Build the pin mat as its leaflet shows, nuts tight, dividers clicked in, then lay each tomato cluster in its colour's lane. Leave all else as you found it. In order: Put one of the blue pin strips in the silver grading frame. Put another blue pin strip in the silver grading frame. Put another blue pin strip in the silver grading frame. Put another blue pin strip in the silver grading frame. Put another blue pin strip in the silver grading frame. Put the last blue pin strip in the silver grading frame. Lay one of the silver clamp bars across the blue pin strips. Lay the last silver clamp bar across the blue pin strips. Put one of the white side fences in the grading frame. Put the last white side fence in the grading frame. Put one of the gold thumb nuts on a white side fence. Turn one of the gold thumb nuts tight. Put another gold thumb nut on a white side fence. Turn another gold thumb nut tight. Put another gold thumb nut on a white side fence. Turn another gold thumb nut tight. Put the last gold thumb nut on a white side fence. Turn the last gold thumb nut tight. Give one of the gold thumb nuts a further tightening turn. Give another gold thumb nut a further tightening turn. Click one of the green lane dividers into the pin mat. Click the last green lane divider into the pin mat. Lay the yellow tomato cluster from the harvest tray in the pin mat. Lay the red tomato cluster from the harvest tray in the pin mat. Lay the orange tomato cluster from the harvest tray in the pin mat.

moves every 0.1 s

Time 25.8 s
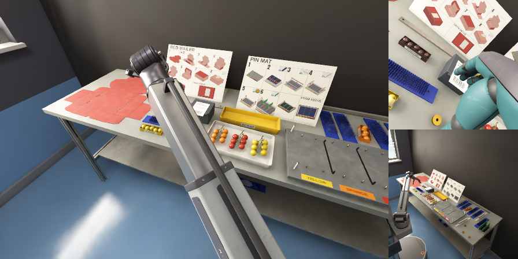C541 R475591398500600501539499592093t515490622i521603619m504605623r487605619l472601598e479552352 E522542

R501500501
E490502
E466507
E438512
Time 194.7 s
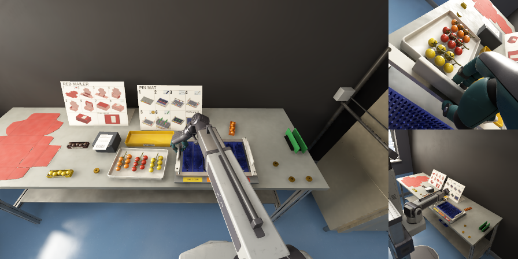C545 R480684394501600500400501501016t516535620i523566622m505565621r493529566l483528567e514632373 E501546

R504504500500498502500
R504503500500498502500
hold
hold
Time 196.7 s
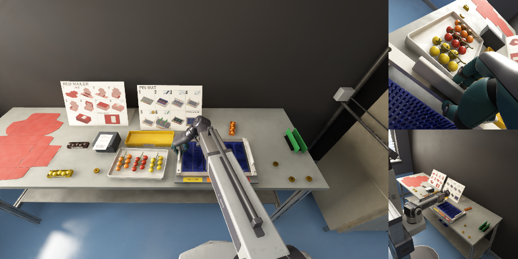C545 R481688393498600499400498498016t516535620i523566622m505565621r493529566l483528567e516636374 E501546

R501503501
hold
hold
hold
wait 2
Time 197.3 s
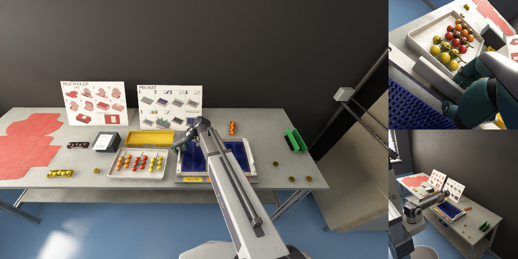C545 R481689394498600499400498498016t516535620i523566622m505565621r493529566l483528567e516637374 E501546

R501504500
R501508500
R501509501
R501508501
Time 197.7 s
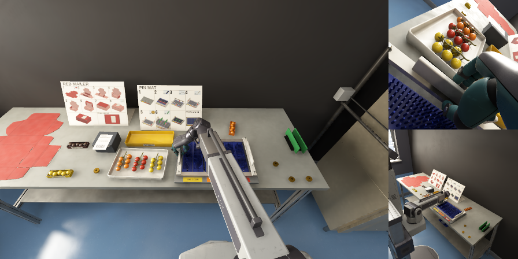C545 R481693394498600499400498498016t516535620i523566622m505565621r493529566l483528567e516639374 E501546

hold
hold
R502501500
hold
Rt503520491i499487497m500489496l500500502
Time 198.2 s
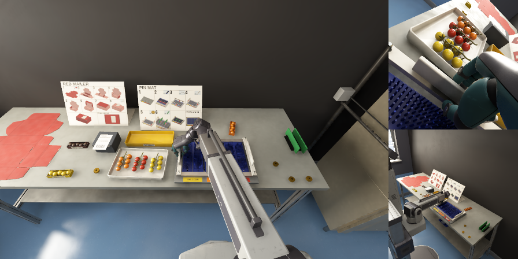C545 R481693394498600499400498498016t516535619i523566622m505566622r493529566l483528567e516640374 E501546

R501501501t501507498i500495499m500496499r500500499l500500501
R500501501t500499500i500500499m500500499r500500501l501500500
Ri499500500m500500499r500500501l500500499
R500501500l501500499
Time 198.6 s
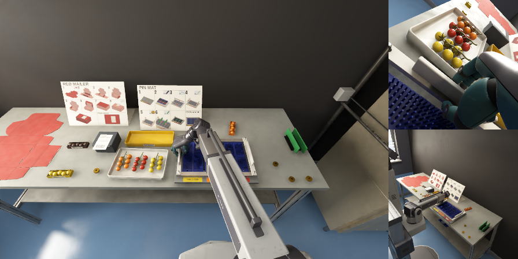C545 R481693394498600499400498498019t516534619i523568622m505567622r493529566l482528567e515640375 E501546

hold
Rt500498502i501502500m501502501r499502511l500505503
Rt500503501i501500500m501500501r499502509l501504502
Rt500506499i501498499m501498500r499501502l502502500
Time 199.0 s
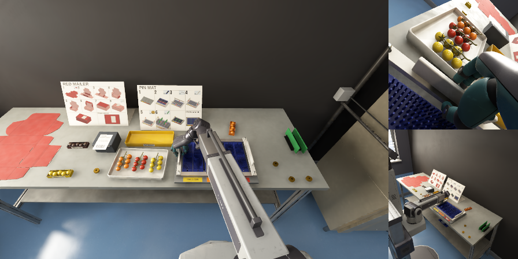C545 R481693394498600499400498498020t516533620i523568623m506568622r492530572l482530569e515640374 E501546

R501500501t499491502i501502500m500502501r499501503l501501501
R501489501t500485502i500506501m500507501
R499475501t499480502i500509501m500510501
R489468499t500488500i500506500m500507500r500500502l501501501
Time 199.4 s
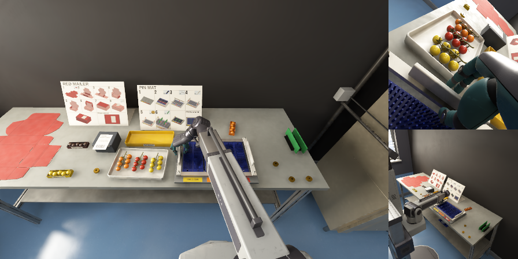C545 R481688393498600499400498498038t515521622i523574623m506574623r491531577l481531570e515635374 E501546

R477470496t500497500m500503500
R463481494t500502500r500500501
R452493492t500503500
R447499492
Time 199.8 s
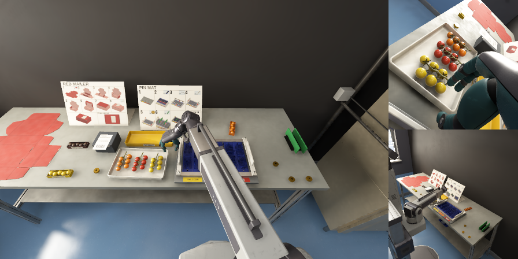C545 R465679391498600499400498498043t515518622i524576623m506577623r492531578l482532570e502628372 E501546

R447500491500501500500
R448500491
R447499491
R447500491
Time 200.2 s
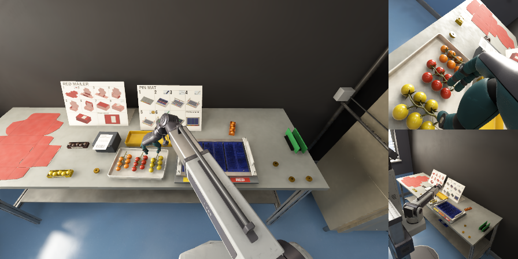C545 R441679387499600499400499499043t515519622i524576623m506577623r492531578l482532570e481628370 E501546

R447500491500501501500
R447500492
R447500492
R447500491501501500500
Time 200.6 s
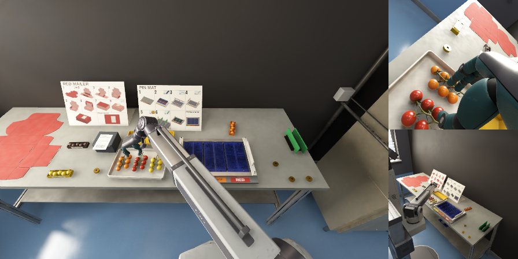C545 R417679383499600499400499500043t515519622i524576623m506577623r492531578l482532570e461628368 E501546

R447500491
R447500491
R447500492
R448499491
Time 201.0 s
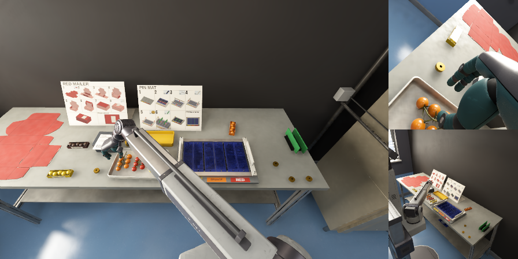C545 R394679379500600499400500500043t515519622i524576623m506577623r492531578l482532570e439628365 E501546

R450499492
R459500494500501501500
R471500496
R486499498
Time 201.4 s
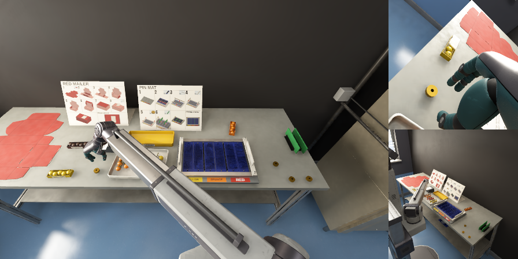C545 R375679376500600499400500501043t515519622i524576623m506577623r492531578l482532570e422628363 E501546

R496499500
hold
hold
hold
R496509500
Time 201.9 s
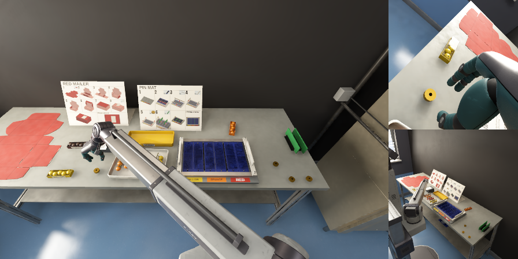C545 R374678376499600499400499501043t515519622i524576623m506577623r492531578l482532570e421628363 E501546

R490518498
R485525497501500500500
R484529497
R487527497
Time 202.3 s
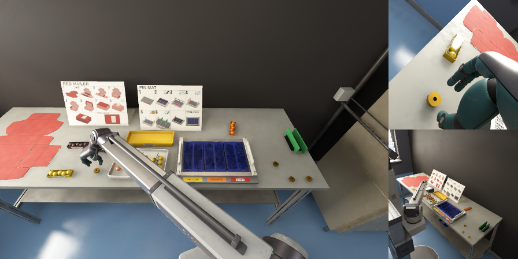C545 R369687375500600500400500501043t515519622i524576623m506577623r492531578l482532570e416637362 E501546

R492524498500500500500
R496521499
R499520500
R500518501
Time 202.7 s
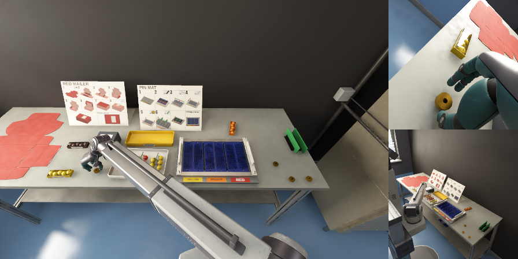C545 R365698374500600500400500501043t515519622i524576623m506577623r492531578l482532570e413646362 E501546

R501516501
R502509501
hold
R501502501m500499500
hold
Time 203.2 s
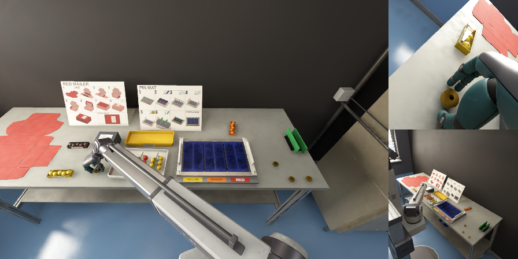C545 R365703374500600500400500501042t515519622i524576623m506577623r492531578l482532570e412649362 E501546

hold
Rt500503500i500497500m500496500
Rt500506500i500494500m500493500
Rt500510500i500491500m500490500
Rt500511500i500491500m500495500
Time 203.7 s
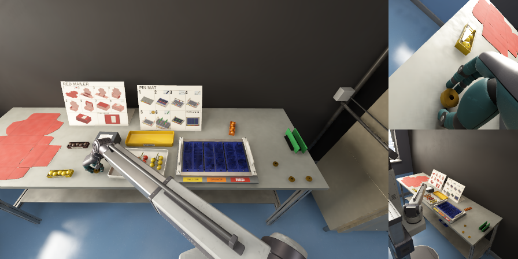C545 R365703374500600500400500501031t515523622i524569623m506569623r492531578l482532570e412649362 E501546

Rt500505500i500496500m500494500
Rt500505500i500497500
Rt500505500i500498500
hold
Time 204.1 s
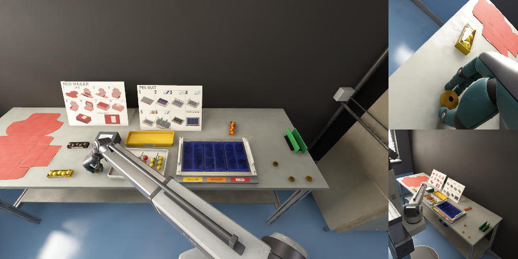C545 R365703374500600500400500501025t515525623i524565623m506566623r492531578l482532570e412649362 E501546

Rt501507498i500498500m500496499r500500499
Rt502516494i499493498m500492496r500499496l501500497
Rt503523491i498489497m500489495l502499496
Rt502520493i498491497m500491496r500499496
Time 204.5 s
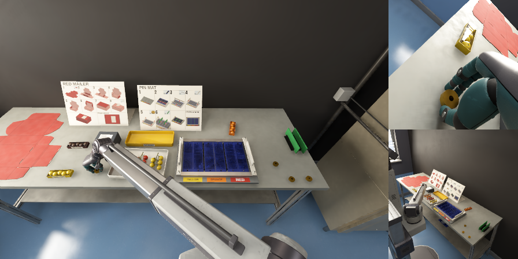C545 R365703374500600500400500501021t515527621i524564623m506563622r492530575l482531567e412649362 E501546

Rt502524492i498489497m499489496r500499496l502499496
Rt502525491i498487497m499488496r500499496l501499496
Rt503526490m499488495r500499496l501499496
Rl502499502
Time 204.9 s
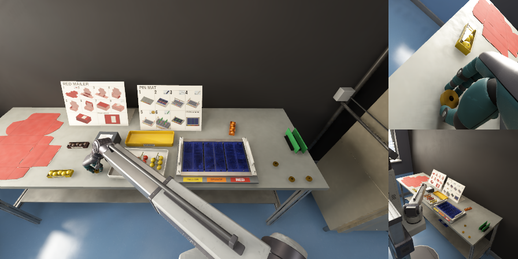C545 R365703374500600500400500501021t515528621i523564623m506563622r492529571l483530563e412649362 E501546

Rl502499503
hold
Rl501500503
Rl501500504
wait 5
R500489501
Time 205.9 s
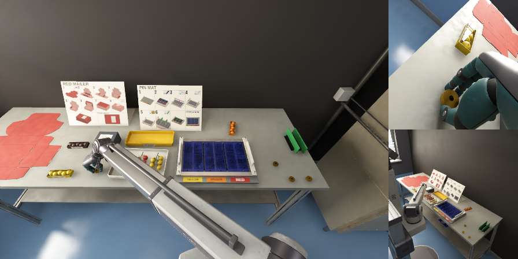C545 R365703374500600500400500501021t515528621i523564623m506563622r492529573l483528566e412649362 E501546

R500477501
R501468500
R502464501
R504464502
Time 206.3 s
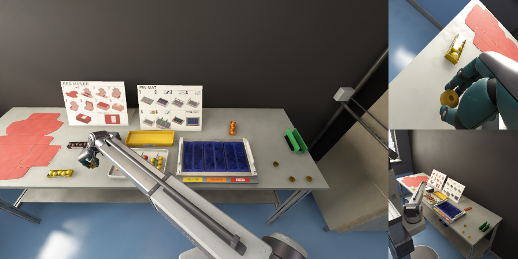C545 R365691374500600500400500501021t515528621i523564623m506563622r492529573l483528566e413638361 E501546

R508467504
R521474510
R534482517
R543491521
